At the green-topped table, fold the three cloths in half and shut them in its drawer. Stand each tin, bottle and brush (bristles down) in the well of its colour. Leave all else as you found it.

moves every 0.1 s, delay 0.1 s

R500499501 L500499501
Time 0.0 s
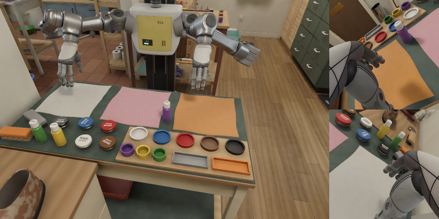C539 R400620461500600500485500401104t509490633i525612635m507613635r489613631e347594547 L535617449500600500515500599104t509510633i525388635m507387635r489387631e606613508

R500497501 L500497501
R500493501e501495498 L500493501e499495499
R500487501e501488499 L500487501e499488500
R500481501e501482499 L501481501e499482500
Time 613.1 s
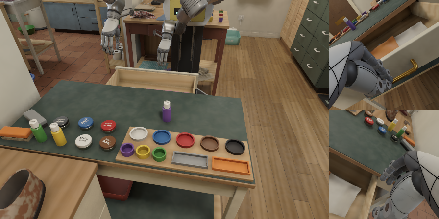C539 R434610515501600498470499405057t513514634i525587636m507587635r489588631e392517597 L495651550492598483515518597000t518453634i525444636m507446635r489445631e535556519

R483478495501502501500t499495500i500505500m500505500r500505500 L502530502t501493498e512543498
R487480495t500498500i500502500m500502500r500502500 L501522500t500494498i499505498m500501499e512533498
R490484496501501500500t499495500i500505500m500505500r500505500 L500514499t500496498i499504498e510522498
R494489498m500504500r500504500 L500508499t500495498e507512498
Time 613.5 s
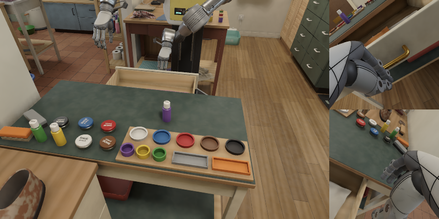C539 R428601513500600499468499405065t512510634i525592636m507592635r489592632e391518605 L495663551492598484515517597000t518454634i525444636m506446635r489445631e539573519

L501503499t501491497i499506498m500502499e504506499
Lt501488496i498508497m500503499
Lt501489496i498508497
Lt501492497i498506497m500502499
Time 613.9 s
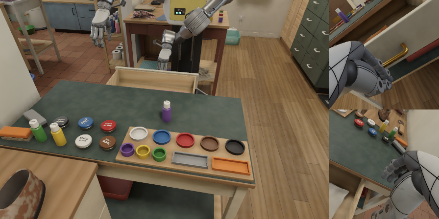C539 R426599513500600500468500405072t511507634i525595636m507595635r489596632e390518606 L495664550492598483515518597000t518453634i525444636m506446635r489445631e541576519

Lt501492498i499506498
Lt501491497i499507498
Lt501491497
Lt500495498i499505498m500501499
Lt500496498
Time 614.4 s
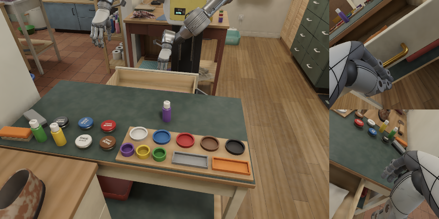C539 R426599513500600500468500405072t511507634i525595636m507595635r489596632e390518606 L495664550492598483515518597000t518453634i526444636m506446635r489445631e541576519

Lt500494498
Lt501490497i498507497m500502499
Lt501489496m500503499
Lt501491497
Lt501492497i498506498m500502499
Lt501492497
Lt501493497
Lt501492497
Lt501491497i499507497
Lt501490497i498508497m499503499
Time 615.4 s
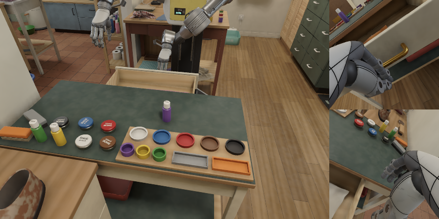C539 R426599513500600500468500405072t511507634i525595636m507595635r489596632e390518606 L495664550492598483515518597000t518453634i525444636m507446635r489445631e541576519

Lt501490497
Lt501491497i498507497m500502499
Lt500494498i499506498
Lt500494498
Lt500493498
Lt500494498
Lt500495498i499505498m500501500
Lt500495498
Lt500494498
Lt501493498i498506498
Lt501493498
Lt500494498i498505498
Lt500495498
Lt500495498
Lt500494498
Lt501492497i499506498m499502499
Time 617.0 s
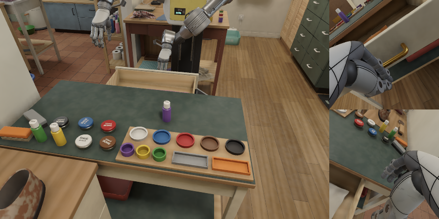C539 R426599513500600500468500405072t511507634i525595636m507595635r489596632e390518606 L495664550492598483515518597000t518454634i525444636m507446635r489445631e541576519

Lt501492497
Lt501492497m500502499
Lt501491497i498507497
Lt501491497m500502499
Lt501491497
Lt501491497
Lt501491497
Lt501491497
Lt501491497
Lt501491497
Lt501492497
Lt501492497
Lt501492497
Lt501491497
Lt501491497
Lt501491497
Lt501492497
Lt501492497
Lt501492497
Lt501491497
Lt501491497
Lt501491497
Lt501492497
Lt501492497
Lt501492497
Lt501491497
Lt501491497
L501499500t501491497
L500499496t501491497e505502497
L499499492499500500500t501492497e510506495
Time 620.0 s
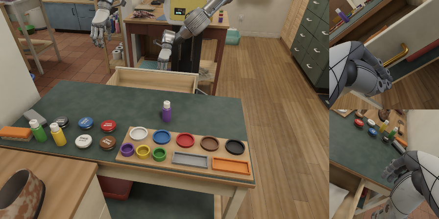C539 R426599513500600500468500405072t511507634i525595636m507595635r489596632e390518606 L495664550492598484515518597000t518453634i525444636m506446635r489445631e541576519

L499499487t501492497e515509493
R502499501500500501500 L498499483499500501500t501492497e519510491
L497500479498500501500t501491497e520511491
L497500476t501491497i499507498e522511491
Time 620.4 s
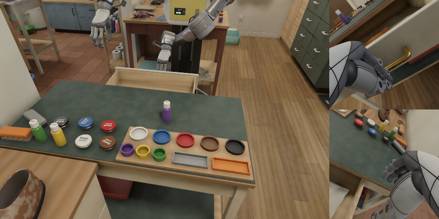C539 R426599513500600500468500405072t511507634i525595636m507595635r489596632e391518606 L494664544492598482515519597000t518454634i525444636m506449634r489445631e546580516

R501499500 L497500475498500501500t501491497e520508492
L497500475498500501500t501492497i499506498e515502493
L496500475498500501500t501493498m500498501e511497493
L496500475498500501500t501493498e513501494
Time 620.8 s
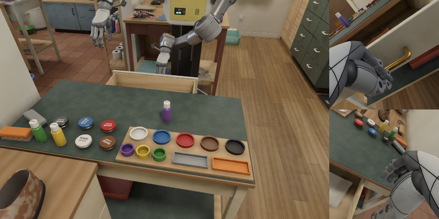C539 R426599513500600500468500405072t511507634i525595636m507595635r489596632e391518605 L492664534492598480515521597000t518454634i525445636m506449634r489445631e554583513

L497499475498500500500t501493498e515506495
L497499475498500500500t501494498i499504498
L497499475497500501500t500494498
L496499475
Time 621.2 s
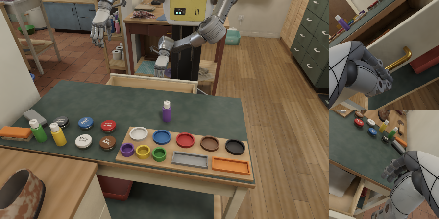C539 R426599513500600500468500405072t511507634i525595636m507595635r489596632e391518605 L490664524492597477515524596000t518454634i525444636m506449634r489445631e559584511

L496499475497500501500t501492497i498505498m500498500
L496499475497500501500t501492497e508500497
L497499475497500501500t501491497i498506498e512505497
L497499475497500501500t501489496i499507497m500499500
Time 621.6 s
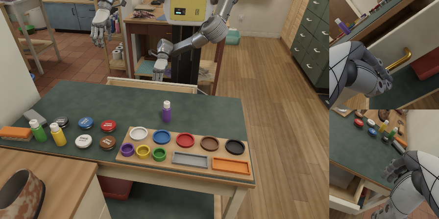C539 R426599513500600500468500405072t511507634i525595636m507595635r489596632e391518606 L488664514491596473515528595000t518454634i525444636m506449633r489445631e562583509

L497499475497500501500t501489496i499508497
L497499475497500501500t501490496
L497499475497500501500t501489496
L497499475497500501500t501489496e501494498
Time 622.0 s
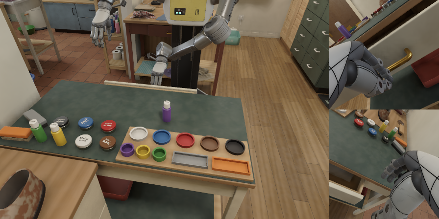C539 R426599513500600500468500405072t511507634i525595636m507595635r489596632e391518606 L486664504490595470514531594000t518453634i526444635m506450633r489445631e565583508

L496498475497500501500t501489496e500494498
L496498475497500501500t501489496e499496499
L497498477497500501500t501489496e500497499
L498499480497500501500t501489496e501497499
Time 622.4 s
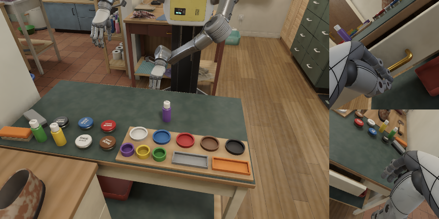C539 R426599513500600500468500405072t511507634i525595636m507595635r489596632e391518606 L484664493490594466514535593000t518453634i526444635m506450633r489445631e565581508

L499499484t501489496
L499499488t501489496
L500499494499500500500t501489496
Lt501489496
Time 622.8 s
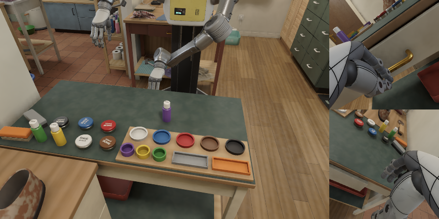C539 R426599513500600500468500405072t511507634i525595636m507595635r489596632e391518606 L484664488489593464514537592000t518453634i526444636m506449633r489445631e565581507

Lt501490496
Lt501490496
L501499499t501490496
L500499497t501490496
L500499495t501490496
L499499493t501490497
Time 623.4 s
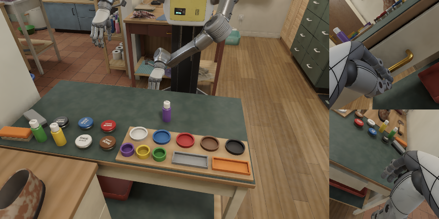C539 R426599513500600500468500405072t511507634i525595636m507595635r489596632e391518606 L484664487490593463514538592000t518453634i526444636m506449633r489445631e565581507

L499499492t501490497
L500499493t501489497
L500499494t501490497
L500499494t501492497i498506498
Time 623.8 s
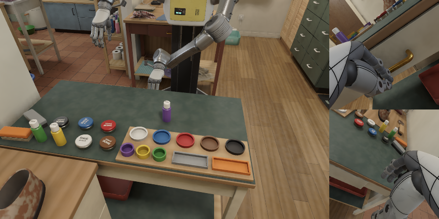C539 R426599513500600500468500405072t511507634i525595636m507595635r489596632e391518606 L483664484490593464514538592000t518453634i526444636m506449633r489445631e565581507

L500499495t500494498i498505499m501497502
Lt500494498i498505498m501496502
Lt500495498
L500500497t500496499i499503499m501494503
